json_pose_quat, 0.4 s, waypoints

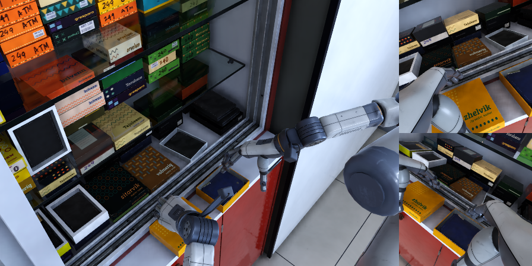R 434 -109 95, 5 34 -94, 96 25 14, 96, tips 15 -12 123, 21 106 124, 4 106 125, -13 107 122, -28 104 102. L 488 61 46, 12 -34 -93, -99 -2 -12, 96, tips 15 20 119, 21 -113 120, 4 -114 121, -13 -114 117, -28 -111 98. Camera 98 424 864, 49 -53 -69, -74 -68 -1
{"right": {"position": [0.434, -0.109, 0.095], "rotation": [0.084, -0.595, -0.785, -0.151], "gripper": 0.096, "thumb": [0.015, -0.012, 0.123], "index": [0.021, 0.106, 0.124], "middle": [0.004, 0.106, 0.125], "ring": [-0.013, 0.107, 0.122], "little": [-0.028, 0.104, 0.102]}, "left": {"position": [0.488, 0.061, 0.046], "rotation": [0.082, 0.695, -0.695, 0.164], "gripper": 0.096, "thumb": [0.015, 0.020, 0.119], "index": [0.021, -0.113, 0.120], "middle": [0.004, -0.114, 0.121], "ring": [-0.013, -0.114, 0.117], "little": [-0.028, -0.111, 0.098]}}

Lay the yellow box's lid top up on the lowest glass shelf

{"left": {"position": [0.476, 0.061, 0.033], "rotation": [0.081, 0.696, -0.695, 0.165], "thumb": [0.015, 0.012, 0.121], "index": [0.021, -0.110, 0.121], "middle": [0.004, -0.111, 0.122], "ring": [-0.013, -0.110, 0.120], "little": [-0.028, -0.107, 0.100]}}
